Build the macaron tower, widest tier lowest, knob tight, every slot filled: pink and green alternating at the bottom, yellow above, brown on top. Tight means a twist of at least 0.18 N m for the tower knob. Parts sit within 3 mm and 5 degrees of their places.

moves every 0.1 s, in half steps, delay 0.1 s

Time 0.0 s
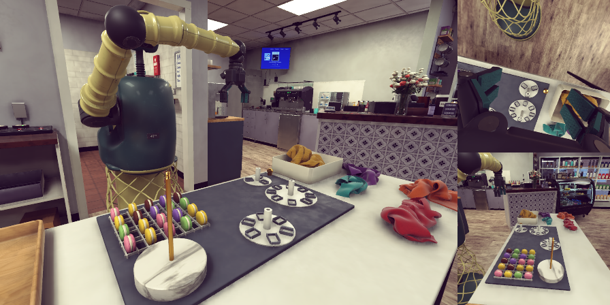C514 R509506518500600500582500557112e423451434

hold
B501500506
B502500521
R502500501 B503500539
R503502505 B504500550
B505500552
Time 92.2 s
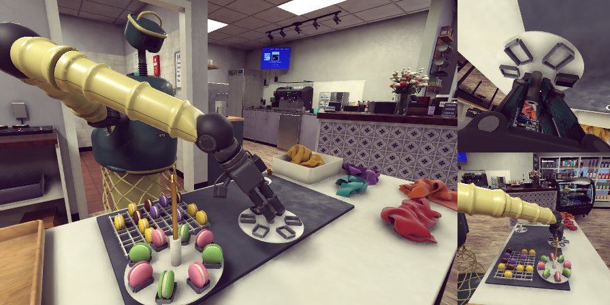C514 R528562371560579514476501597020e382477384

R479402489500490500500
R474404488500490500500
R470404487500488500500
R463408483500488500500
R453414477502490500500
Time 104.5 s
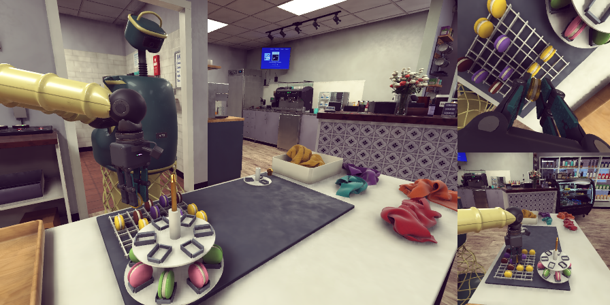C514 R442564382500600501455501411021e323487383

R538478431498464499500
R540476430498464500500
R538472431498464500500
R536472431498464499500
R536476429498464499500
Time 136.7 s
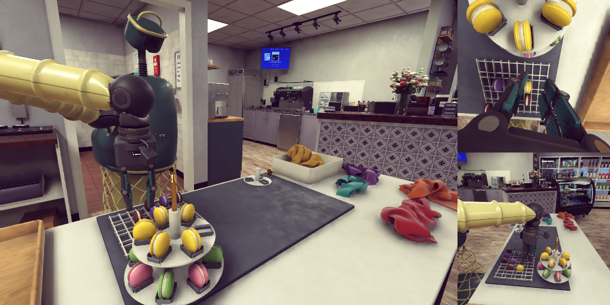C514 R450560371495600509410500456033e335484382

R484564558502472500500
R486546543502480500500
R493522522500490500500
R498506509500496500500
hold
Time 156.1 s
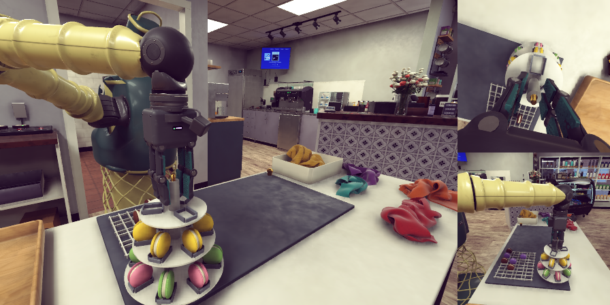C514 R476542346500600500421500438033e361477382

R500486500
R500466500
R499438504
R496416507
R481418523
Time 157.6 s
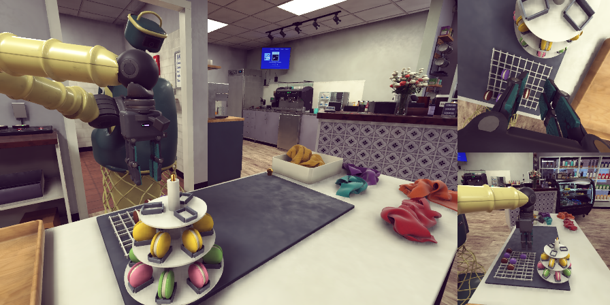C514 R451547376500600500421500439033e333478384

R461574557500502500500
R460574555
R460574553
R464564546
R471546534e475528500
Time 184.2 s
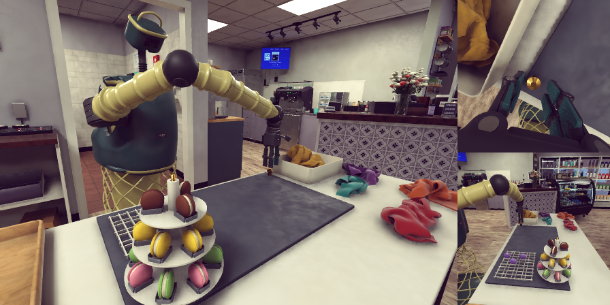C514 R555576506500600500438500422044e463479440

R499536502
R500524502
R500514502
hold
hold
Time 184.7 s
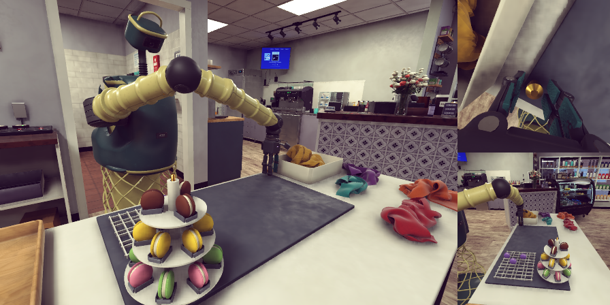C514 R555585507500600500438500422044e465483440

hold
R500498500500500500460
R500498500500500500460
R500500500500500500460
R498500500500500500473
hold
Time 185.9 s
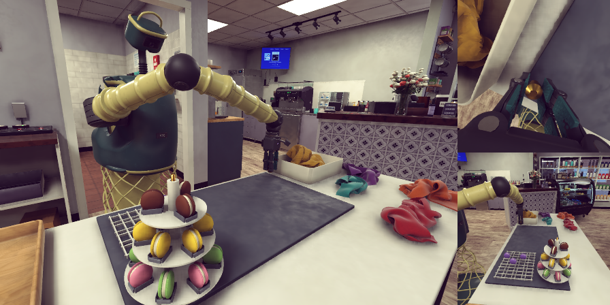C514 R555579506500600500438500422027e463480440

R498482500
hold
hold
R495488487500494500500
R487476472500486500500
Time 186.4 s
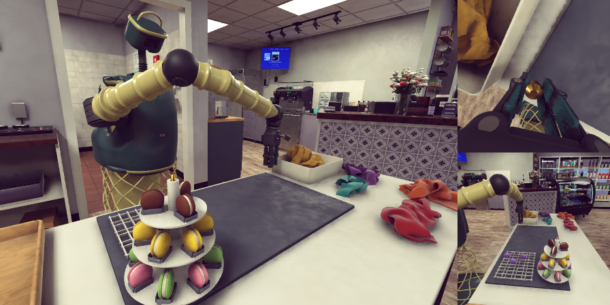C514 R555575506500600500438500422027e462478440

R476472454500476500500
R468474440500468500500
R467476436500464500500
R469476434500462500500
R469478434500462502500
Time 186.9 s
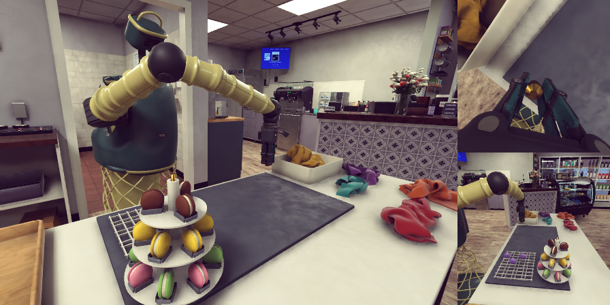C514 R548568493501600500459500409027e453475428

R467478434500462502500
R467480434500462500500
R469478434500464500500
R469478434499464502500
R469478434499462502500
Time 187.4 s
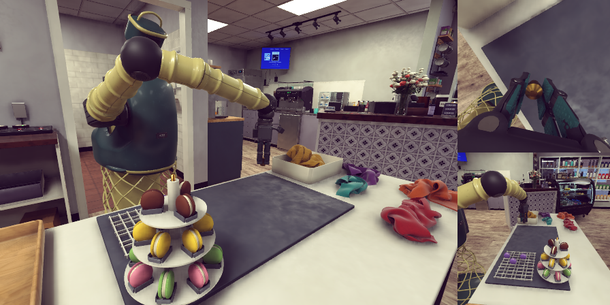C514 R540563475501600501494501400027e439475414

R467478434500462500500e447510453
R465478433500464500500
R466478432500464500500
R469478436498462500500
R469478436499462502500
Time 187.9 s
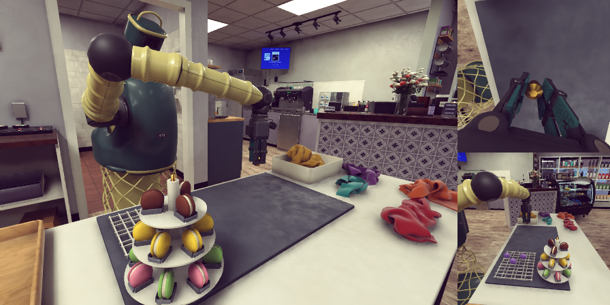C514 R530557456501600501529500404027e425477402

R469476436500464502500
R467474434500464500500
R465474435500464500500
R464476437500464500500
R464478437498462500500
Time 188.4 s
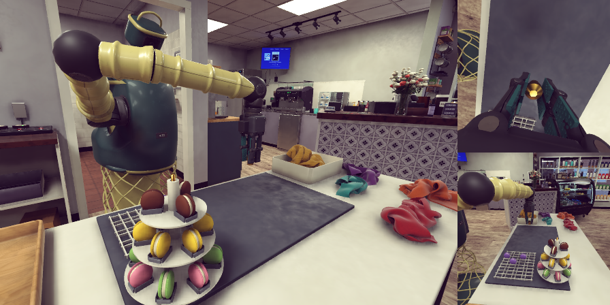C514 R521550438500600501561500421027e410478393

R465478435498462500500
R465478435500464502500
R467480436500464502500e453514479
R469480436500462500500
R471478435498462500500
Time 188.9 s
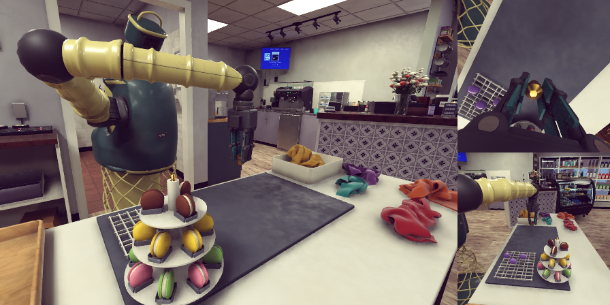C514 R512545420500600501585500447027e396480387

R469478434498462500500
R469478436500462500500
R467478436500464500500
R467476434498464500500
R467476434498464500500
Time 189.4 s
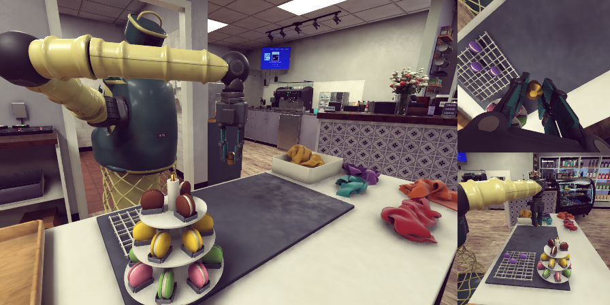C514 R503539401500600501598500481027e384482383

R467476434500464500500
R467476434500462500500e467512492
R467478434499462502500
R466480436499462502500
R469478436500462500500
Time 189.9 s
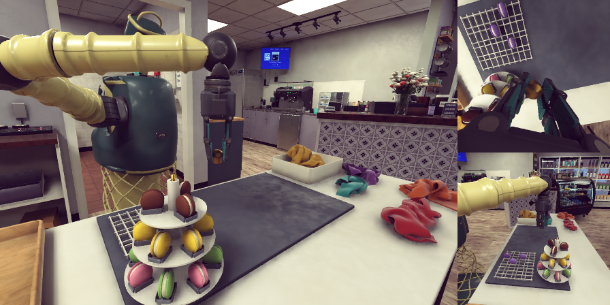C514 R494533383500600501599500517027e374484381

R471478435500464500500
R469478434498464500500
R467478436498462500500
R467476436498462500500
R467478434500464500500
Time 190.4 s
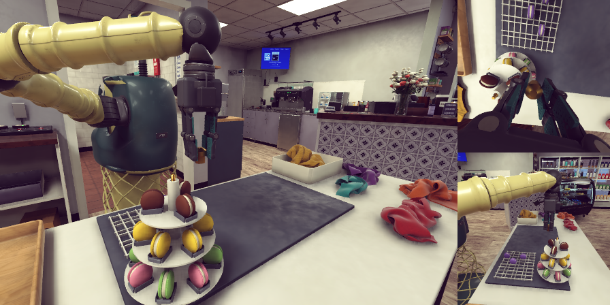C514 R485527364500600501586500550027e367485380

R467486436500464500500
R470494439498464500500
R478504454498470500500
R484512471498480500500
R493510487498490500500e495516495
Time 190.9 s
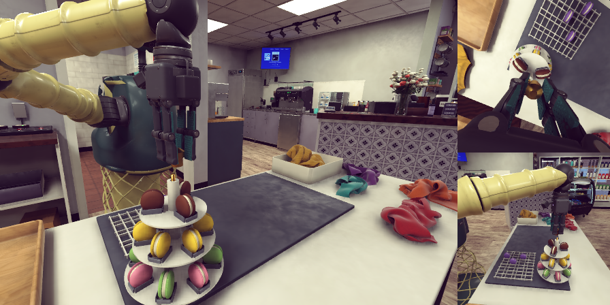C514 R477525348500600501565500576027e363487379

Re498508499
hold
hold
hold
hold
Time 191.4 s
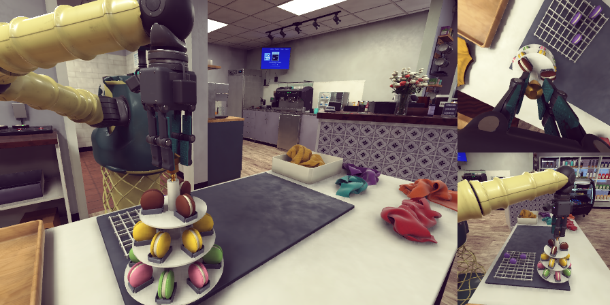C514 R476526346500600500562500579027e362488379

hold
R500500502
R500504502
R500506500
R500508500
R500508500
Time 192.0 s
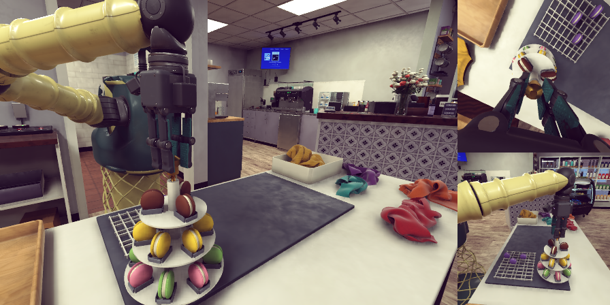C514 R476528346500600500562500579027e362488379

R500508502
R500508502
R500506502
hold
hold
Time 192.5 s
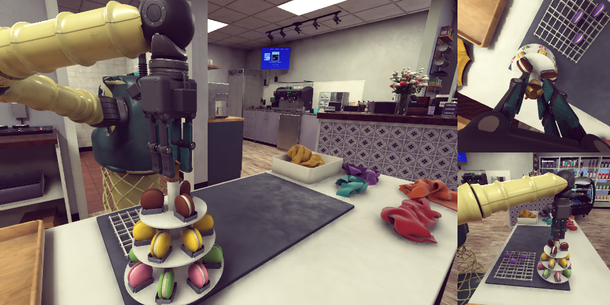C514 R476529346500600500562500579027e362489378

hold
hold
hold
hold
hold
R500502500500544500500e496462509
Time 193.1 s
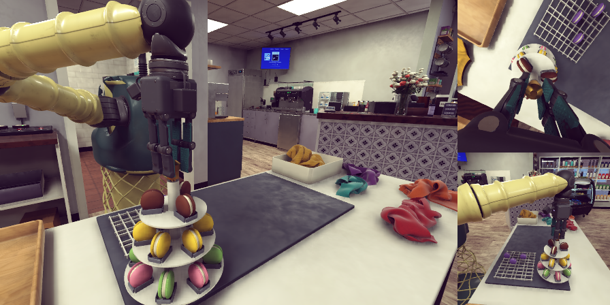C514 R476529346500600500562500579026e362489378

R500502500500588500500e496440516
R498502500500604500500
R498502500500604500500
R498502500500604500500
R500502500500604500500
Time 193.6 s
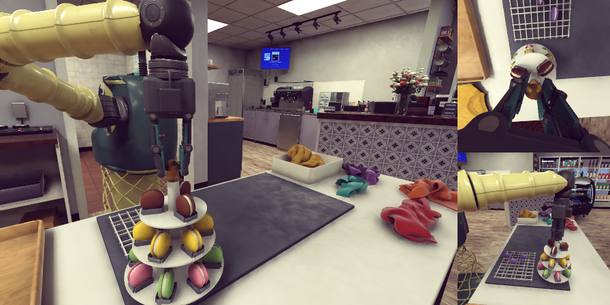C514 R476530346500600500598500518026e361480381

R500502502500604500500
R500502502500604500500e500472510
R500502502500604500500e506436525
R500502502500604500500e509434527
R500502502500604500500
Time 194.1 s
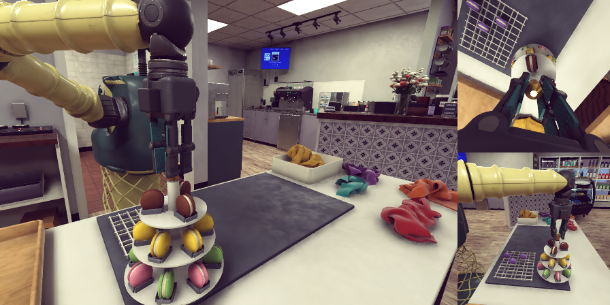C514 R476530346500600500569500428026e362471384

R500502502500604500500
R500502502500604502500
R500502502500604502500
R500502502500604500500
R500502500500604500500
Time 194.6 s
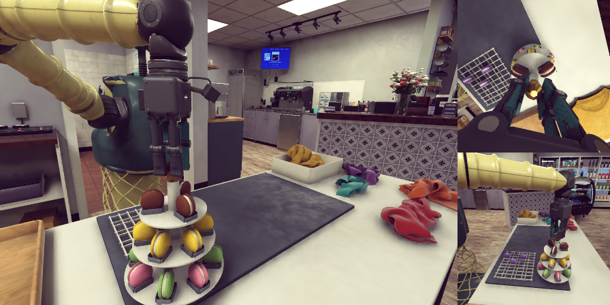C514 R476530346500600500478500403026e364463388

R500502500500604502500
R500502502500604500500
R500502502500604500500
R500502500500604500500
R500502500500602500500
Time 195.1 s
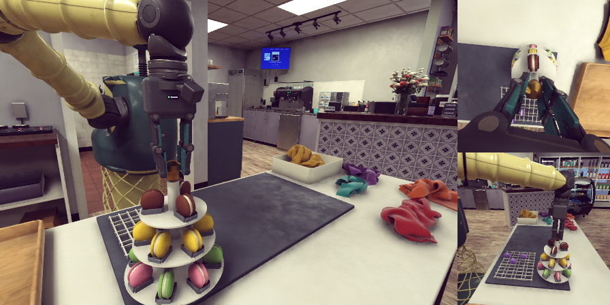C514 R476530346500600500406500466026e366456392

R500502500500596500500
R500502502500592500500e509484510
R500502502500596500500
R500502500500604500500
R500502502500608500500
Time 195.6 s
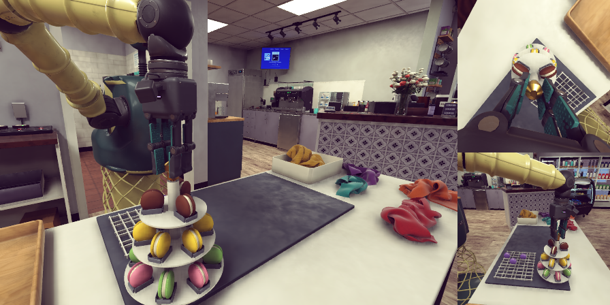C514 R476530346500600500417500555026e369450396

R500502500500608500500
R500502500500580500500
R500502500500536502500
hold
R500502500500500500500
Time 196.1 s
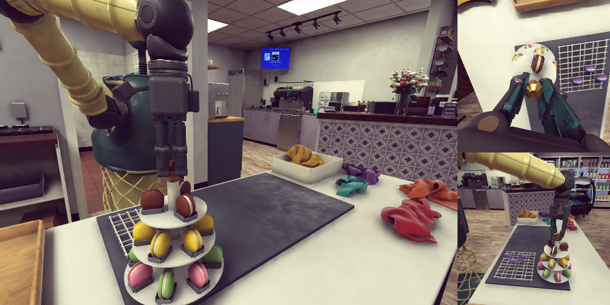C514 R476530346500600500479500598026e373443401

hold
R500498500500500500500
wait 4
R500498500500500500500
hold
hold
hold
R500502500500492500514
R500502500500480500500
R502502500500450500500
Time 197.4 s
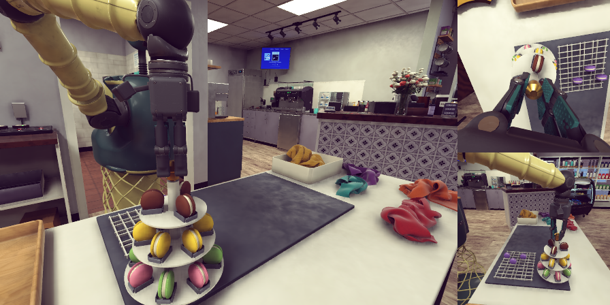C514 R476530346500600500478500598026e373443401

R502500501500420500500
R500500502500402500500
R499500502500394500500
R500500502500392500500
R500500502500392500500
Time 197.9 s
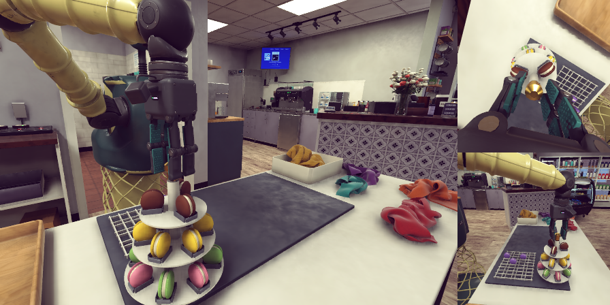C514 R476530346500600500418500557041e369450395

R500500502500394500500
R500500502500396500500
R500500502500396500500
R500500502500396500500
R500500502500396500500
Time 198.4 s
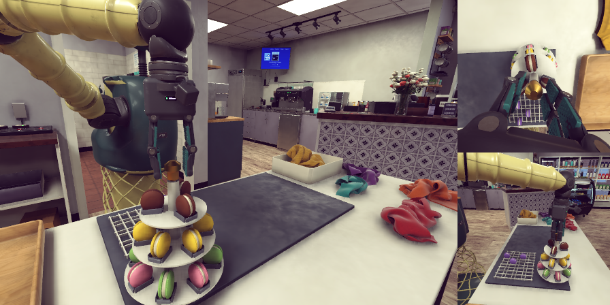C514 R476530346500600500408500460041e365458390

R500500500500396500500
R500500500500396500500
R500498500500396500500
R500500502500398500500
R500500502500398500500
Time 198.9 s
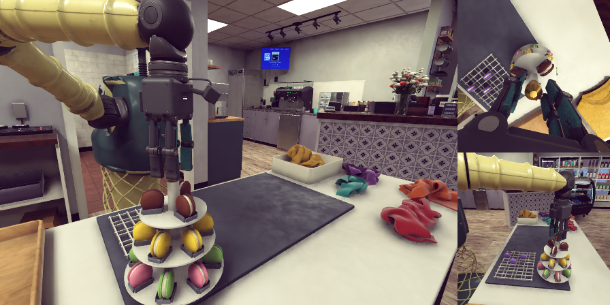C514 R476530346500600500483500401041e363465387

R500500500500396500500
R502500501500396500500
R502498501500396500500
R500498502500396500500
R500500502500396500500
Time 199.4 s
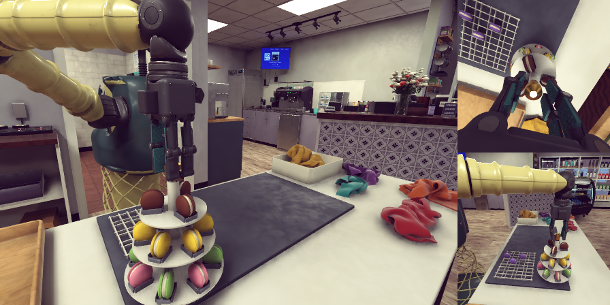C514 R476530346500600500573500432041e362471384

R500500502500396500500
R500500502500398500500
R500498502500398500500
R500498502498396500500
R500500500498396500500
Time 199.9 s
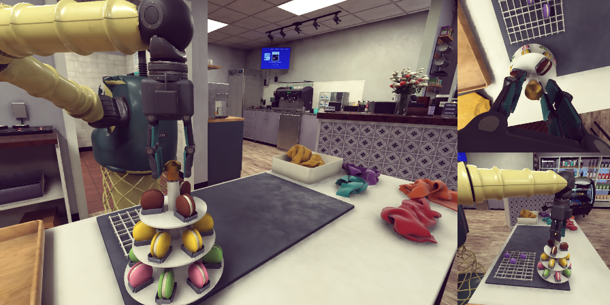C514 R476530346500600500597500524041e361476382

R500500502500404500500
R500500500500440500500
hold
R500498502
hold
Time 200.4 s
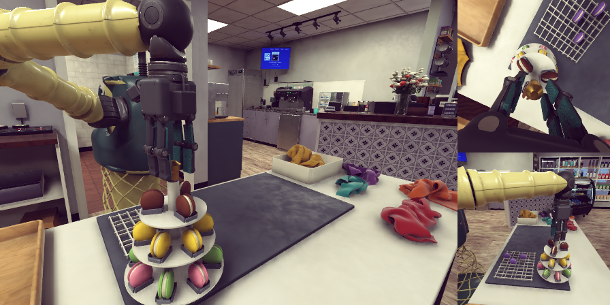C514 R476530346500600500562500579041e361478381

hold
hold
R500500502500500500460
hold
hold
hold
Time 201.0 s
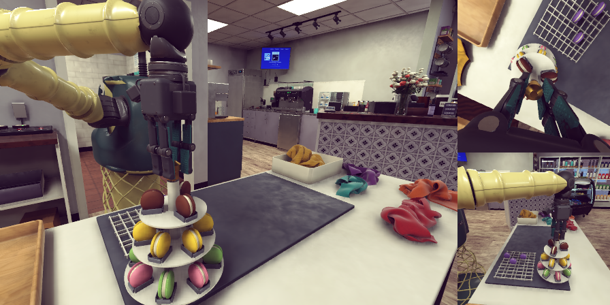C514 R476530346500600500562500578027e361478381

hold
hold
R500498500500522500500
R500498502500562500500
R500500502500592500500
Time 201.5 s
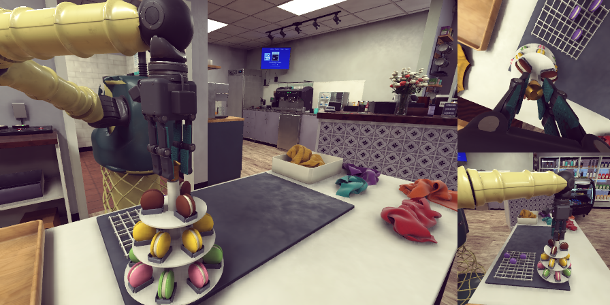C514 R476530346500600500572500570026e361478382

R500500502500600500500
R500500502500600500500
R500498502500600500500
R500498502500600500500
R500498502500600500500
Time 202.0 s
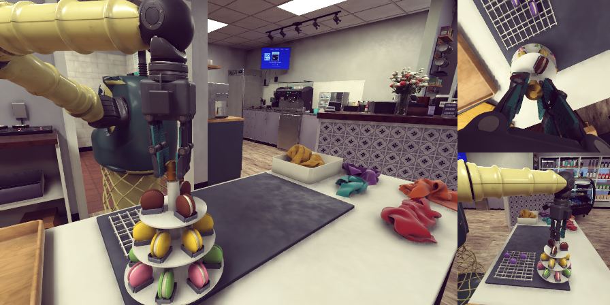C514 R476530346500600500598500482026e362474383

R500498502500600500500
R500498500500602500500
R500498500500604500500
R500498502500604500500
R500498502500604500500
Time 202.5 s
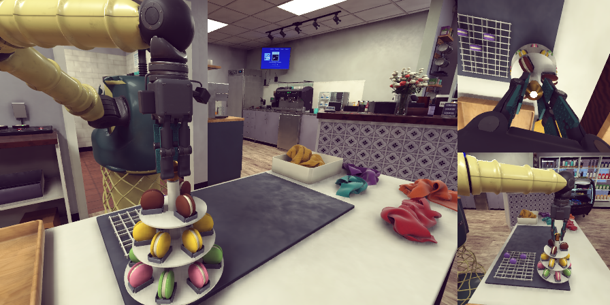C514 R476530346500600500540500409026e363468385

R500498502500604500500
R500498502500604500500
R500498502500606500500
R500498502500606500500e502484508
R500498502500604500500
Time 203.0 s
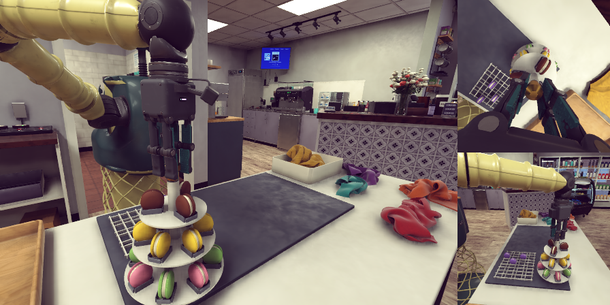C514 R476530346500600500444500417026e364462388

R500498502500604500500
R500498502500606500500
R500498502500606500500
R500500502500604500500
R500500502500604500500
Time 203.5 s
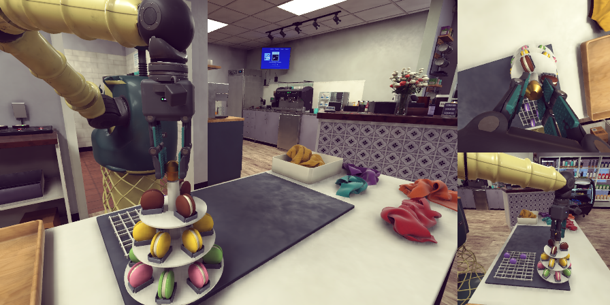C514 R476531346500600500400500502026e366456391

R500500502500604500500
R500500502500606500500
R500500502500606500500
R500500502498604500500
R500500502500604500500
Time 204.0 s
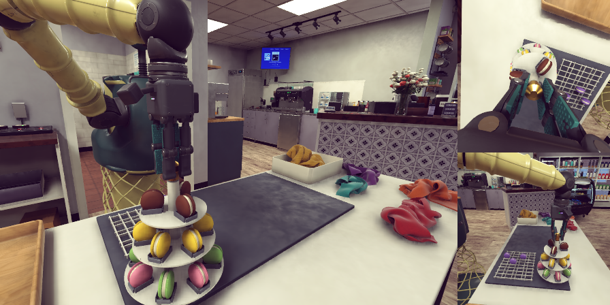C514 R476531346500600500448500585026e370448396

R500500502500596500500
R500498502500556502500
R500498502500518502500
hold
hold
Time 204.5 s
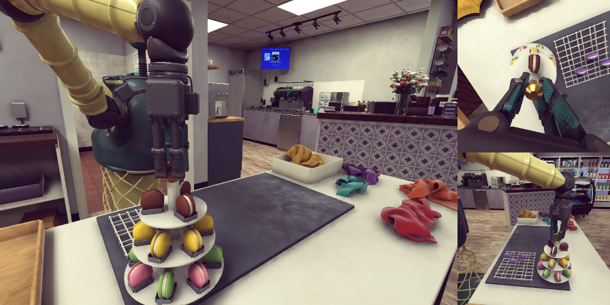C514 R476531346500600500500500600026e374442401

R500498502500492500514
R500498502500480500500
R500498502500452500500
R500500500500422500500
R502500500500402500500
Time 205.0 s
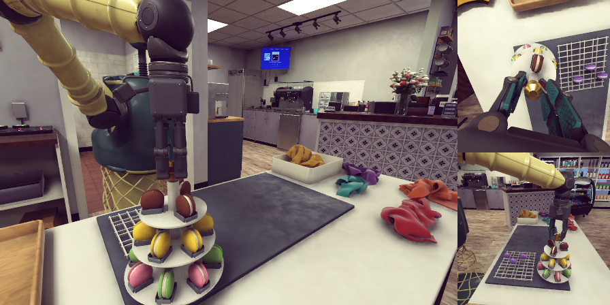C514 R476530346500600500474500596040e372444400

R500500500500394500500
R500500502500392500500
R500498502500392500500
R500498502500394500500
R500500500500396500500
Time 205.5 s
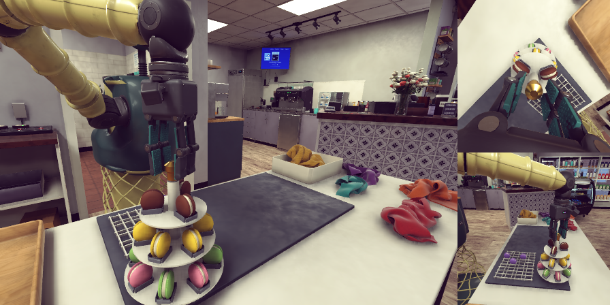C514 R476530346500600500404500529040e368453393

R500500500500396500500
R500498500500396500500
R500500502500396500500
R502500501500396500500
R502500501500396500500
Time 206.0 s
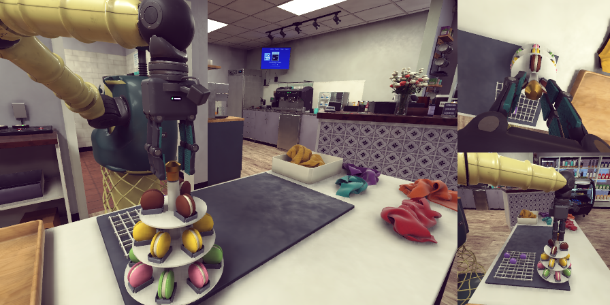C514 R476530346500600500424500435040e365460389

R500500502500398500500
R500500502500396500500
R500500502500396500500
R500498502500398500500
R500500500500396500500
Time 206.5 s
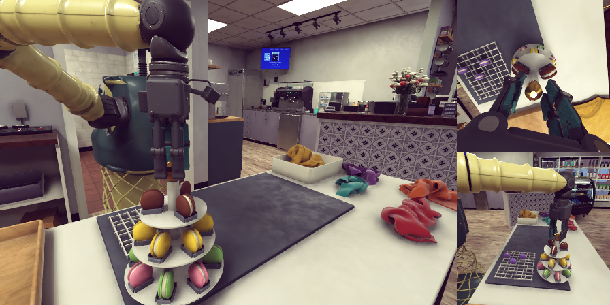C514 R476530346500600500512500401040e363467386

R500500500502396500500
R500500502500396500500
R500500502500396500500
R500498502500396500500
R500500500500398500500
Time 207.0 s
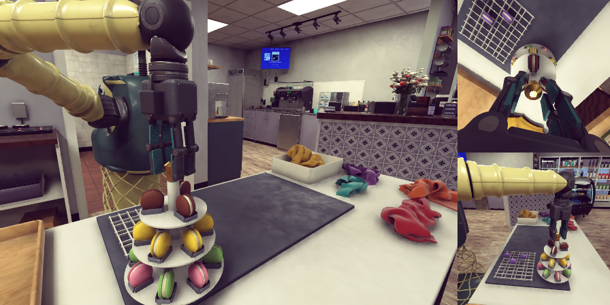C514 R476530346500600500590500456040e362472384

R500500502500396500500
R500498502500396500500
R500498502500398500500
R500500502500404500500
R500500502498440500500
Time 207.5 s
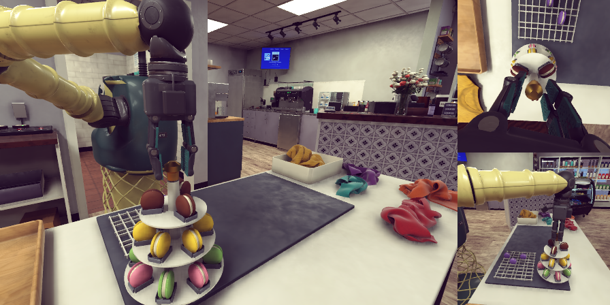C514 R476530346500600501587500549040e361477382

R500500502498480500500
hold
R500498502500500500500
hold
R500498500500500500460
hold
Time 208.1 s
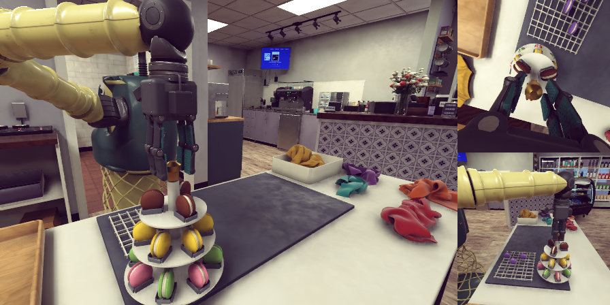C514 R476530346500600500577500564041e361478382

hold
hold
R500500502500508500500
R500500500500544500500
R500500500500582500500
